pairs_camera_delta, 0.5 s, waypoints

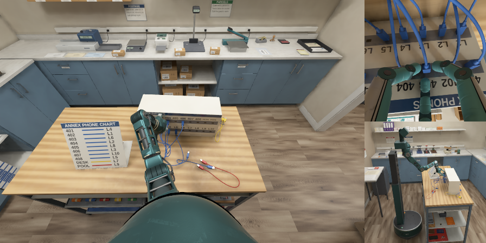R -131 10 859, -2 -8 100, -80 -59 -6, 26, tips 0 -18 153, 20 11 155, -20 11 154. Base. Head 0 50. Camera 833, 0 -64 -77

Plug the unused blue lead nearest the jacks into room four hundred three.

position x=-2 y=+8 z=-1 rotation rx=-0.2 ry=+0.0 rz=+0.0 grip=-1 thumb thumb_x=+0 thumb_y=+1 thumb_z=+0 index index_x=+1 index_y=+1 index_z=-2 middle middle_x=+2 middle_y=-1 middle_z=-1 | base forward=+0 left=+0 turn_left=+0.0
